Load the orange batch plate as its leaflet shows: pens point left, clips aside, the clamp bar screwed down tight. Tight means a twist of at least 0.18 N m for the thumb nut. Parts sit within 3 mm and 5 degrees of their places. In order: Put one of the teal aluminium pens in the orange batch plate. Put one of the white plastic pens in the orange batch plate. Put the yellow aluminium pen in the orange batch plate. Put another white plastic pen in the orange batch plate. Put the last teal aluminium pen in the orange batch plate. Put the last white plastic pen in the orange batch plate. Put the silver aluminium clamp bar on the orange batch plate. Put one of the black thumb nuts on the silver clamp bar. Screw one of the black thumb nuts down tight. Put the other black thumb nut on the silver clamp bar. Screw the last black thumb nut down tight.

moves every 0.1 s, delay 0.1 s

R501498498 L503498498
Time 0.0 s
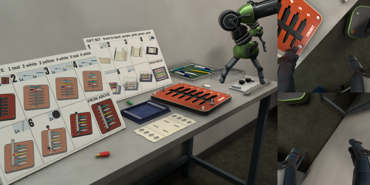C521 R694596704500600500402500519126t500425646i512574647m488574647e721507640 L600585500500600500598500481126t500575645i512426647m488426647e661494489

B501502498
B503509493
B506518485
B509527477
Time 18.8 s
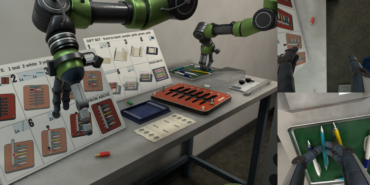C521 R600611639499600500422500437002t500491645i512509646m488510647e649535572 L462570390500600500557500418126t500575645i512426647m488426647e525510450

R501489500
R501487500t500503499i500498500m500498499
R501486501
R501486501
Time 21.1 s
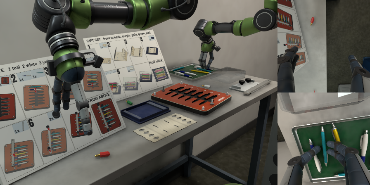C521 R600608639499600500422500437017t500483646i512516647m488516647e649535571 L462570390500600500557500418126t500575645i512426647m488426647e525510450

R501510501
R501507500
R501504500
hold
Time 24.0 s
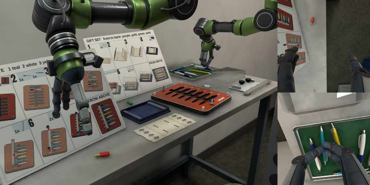C521 R600605639499600500422500437000t500493644i512506645m488506645e650535571 L462570390500600500557500418126t500575645i512426647m488426647e525510450

Rt500501500i500499500
Rt500505498i500496499m500496499
Ri500496498m500495498
Rt500504498i500497499m500496499
Rt500493503i500507503m500507503
Rt500478507i500531507m500526506
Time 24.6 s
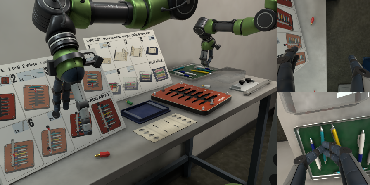C521 R600604639499600500422500437000t500495645i512504646m488504646e650535570 L462570390500600500557500418126t500575645i512426647m488426647e525510450

Rt500445505i500546506m500553505
Rt500444501i500554499m500552501
Rt500461497i500542495m500547494
Rt500475493i500529493
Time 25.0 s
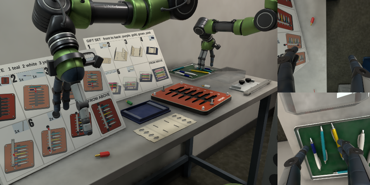C521 R600604639499600500422500437094t500442651i512553652m488553652e650535570 L462570390500600500557500418126t500575645i512426647m488426647e525510450

hold
hold
Rt500501499i500498499m500498499
Rt500511500i500488500m500489500
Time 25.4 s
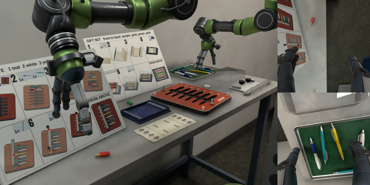C521 R600604639499600500422500437126t500426646i512573647m488573647e650535571 L462570390500600500557500418126t500575645i512426647m488426647e525510450

Rt500512500i500488500m500489500
Rt500511500i500489500m500489500
Rt500510499i500489499m500490499
Rt500510500i500489500m500489500
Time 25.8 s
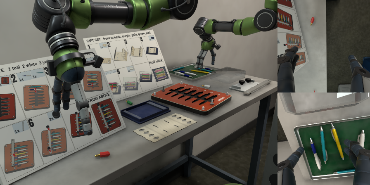C521 R600604639499600500422500437103t500439646i512559647m488560647e650535571 L462570390500600500557500418126t500575645i512426647m488426647e525510450

Rt500511500i500488500m500489500
Rt500511499i500487496m500488498
Rt500511495i500488492m500489494
Rt500511490i500487486m500488489
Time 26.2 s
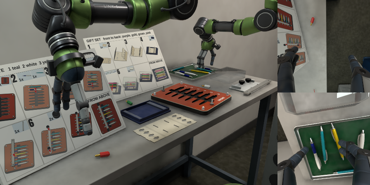C521 R600604639499600500422500437075t500453645i512543645m488545646e650535571 L462570390500600500557500418126t500575645i512426647m488426647e525510450

Rt500513485i500488488m500487486
Rt500512488i500489492m500489489
Rt500511493i500490497m500490494
Rt500510497i500491498m500490498
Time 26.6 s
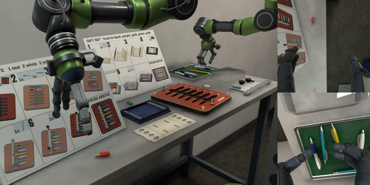C521 R600604639499600500422500437044t500468631i512528631m488530631e650535570 L462570390500600500557500418126t500575645i512426647m488426647e525510450

Rt500512499i500494499m500489499
Rt500505500i500495500m500495500
Rt500505500i500495500m500495500
Rt500501499i500498500m500499500
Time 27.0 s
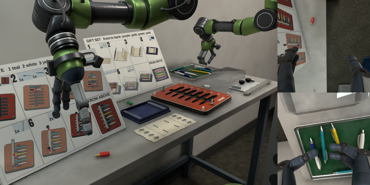C521 R600605639499600500422500437025t500478629i512521631m488520630e650535570 L462570390500600500557500418126t500575645i512426647m488426647e525510450

Rt500505498i500497499m500496499
Rt500502500i500499500m500499500
Rt500504499i500497499m500497499
Rt500500501i500499500m500499500
Rt500499501m500500501
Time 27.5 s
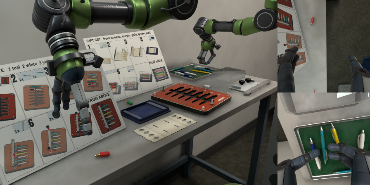C521 R600605639499600500422500437017t500483628i512517630m488517630e650535571 L462570390500600500557500418126t500575645i512426647m488426647e525510450

Ri500501501
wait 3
R502501502
R502503503
R502506502500499500500
R502509501
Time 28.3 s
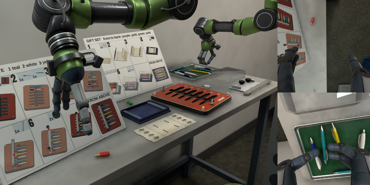C521 R601605640499600500422500437019t500481629i512518631m488517631e650535571 L462570390500600500557500418126t500575645i512426647m488426647e525510450

R502513500
R502515499
R502517499
R501518499
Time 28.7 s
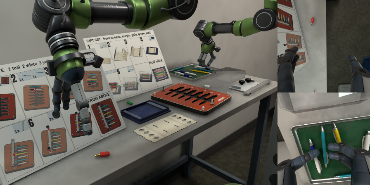C521 R601609640500600500423500437019t500481629i512518631m488517631e649535571 L462570390500600500557500418126t500575645i512426647m488426647e525510450

R501517500
R501514501
R501511501
R501509501
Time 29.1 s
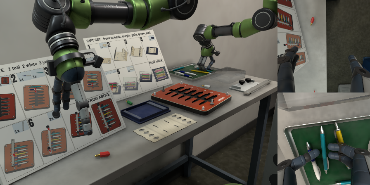C521 R601614640500600500423500436019t500481629i512518631m488517631e648534572 L462570390500600500557500418126t500575645i512426647m488426647e525510450

hold
hold
hold
R501503500
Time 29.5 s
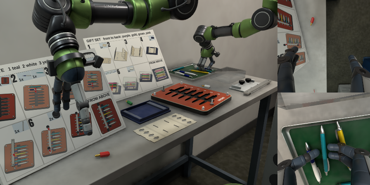C521 R601615640499600500423499436019t500482629i512517630m488517631e648534573 L462570389500600500557500418126t500575645i512426647m488426647e525510450

hold
hold
hold
Rt500503501i500496500m500495500
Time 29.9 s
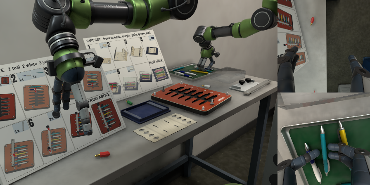C521 R601616640500600500423500437019t500482629i512517631m488517631e648534573 L462570390500600500557500418126t500575645i512426647m488426647e525510450

R501502499t500504501i500495500
Ri500495500m500495500
Rt500504501i500495500m500494500
Rt500504501i500495500m500495500
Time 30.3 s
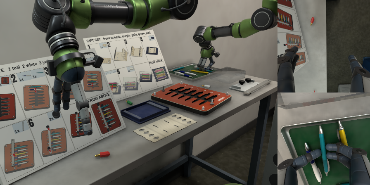C521 R600616640500600501423500437010t500486629i512513631m488513631e647534573 L462570390500600500557500418126t500575645i512426647m488426647e525510450

Rt500499501i500495500m500499500
R501503499t500500499i500499499m500499499
Rt500502498i500498497m500497497
Ri500499498m500497498
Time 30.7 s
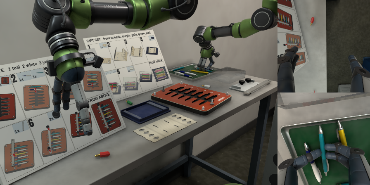C521 R600616640500600500423500437008t500486628i512510631m488511631e647534573 L462570389500600500557500418126t500575645i512426647m488426647e525510450

hold
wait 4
R501499499
R501497499
R501494499
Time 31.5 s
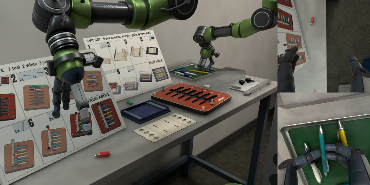C521 R600616640500600500423500437007t500487628i512511630m488510630e647534573 L462570390500600500557500418126t500575645i512426647m488426647e525510450

R501491499
R501489499
R501488500
R501487500
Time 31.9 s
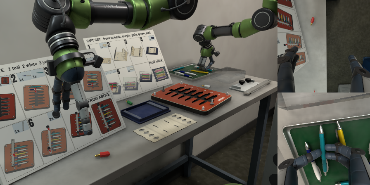C521 R600614640500600500423500436007t500487628i512511630m488510630e648534572 L462570390500600500557500418126t500575645i512426647m488426647e525510450

R501488500
R501491500
hold
hold
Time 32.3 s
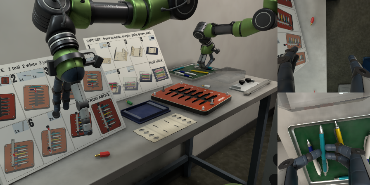C521 R600610640499600500423500436007t500487628i512511630m488510630e649534572 L462570390500600500557500418126t500575645i512426647m488426647e525510450

hold
hold
R500493496499503501500
R498486491498506503500
R494477483496510506500
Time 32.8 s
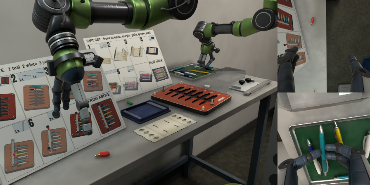C521 R600610640499600500422500437007t500487628i512511630m488510630e649535572 L462570390500600500557500418126t500575645i512426647m488426647e525510450

R490473476494513509500
R484475469492514511500
R478480465492515512500
R473488461493516512500
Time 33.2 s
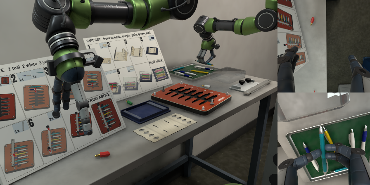C521 R597602633491600496416490447007t500487628i512511630m488510630e651535569 L462570390500600500557500418126t500575645i512426647m488426647e525510450

R470492459495517512500
R469494457496518511500
R469494455497518510500
R469493454498519509500
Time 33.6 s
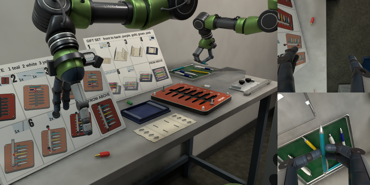C521 R587599621478597493410477463007t500487628i512511630m488510630e653536566 L462570390500600500557500418126t500575645i512426647m488426647e525510450

R469492453499519509500
R471492453499520508500
R473494453498520507500
R476496451497520506500
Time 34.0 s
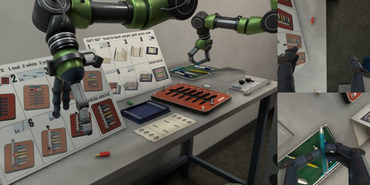C521 R577597607468595498407468483007t500487628i512511630m488510630e654536564 L462570390500600500557500418126t500575645i512426647m488426647e525510450

R477497450497520506500
R478499450496520505500
R478500452495520504500
R477501456495521502500
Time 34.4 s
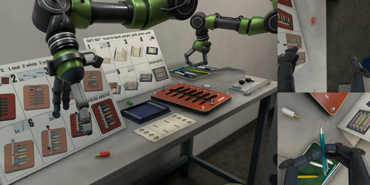C521 R569596592462593504408462504007t500487628i512511630m488510630e655536562 L462570390500600500557500418126t500575645i512426647m488426647e525510450

R475502460495521500500
R473502461496521498500
R473503461496520496500
R474504459496519494500
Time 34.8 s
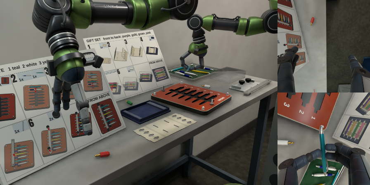C521 R561596579463592508411462526007t500487628i512511630m488510630e651536562 L462570390500600500557500418126t500575645i512426647m488426647e525510450

R477505458496519493500
R479506455496518491500
R480505453496517489500
R480505451494514486500
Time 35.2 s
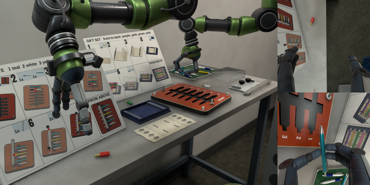C521 R552598566472595512416469546007t500487628i512511630m488510630e640534561 L462570390500600500557500418126t500575645i512426647m488426647e525510450

R479506451493512485500t500502500i500498500
R477511454491510485500
R476516459490509486500t500502502i500496501m500496501
R480518468491509489500t500503502i500496501
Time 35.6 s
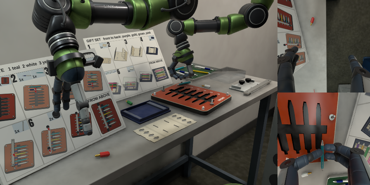C521 R546601551488599509421485559002t500489628i512509630m488508630e624528558 L462570390500600500557500418126t500575645i512426647m488426647e526510450

R485517477493508492500i500496501m500496501
R493512487496506495500t500504500
Rt500502499i500498499m500498499
Rt500503498i500497498m500497498
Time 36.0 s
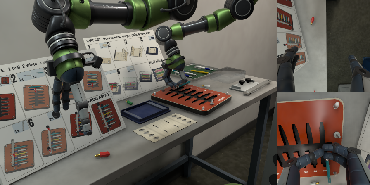C521 R540606542499600501425499566000t500492629i512505631m488504631e609520557 L462570390500600500557500418126t500575645i512426647m488426647e526510450

Rt500503498
hold
hold
R502496501
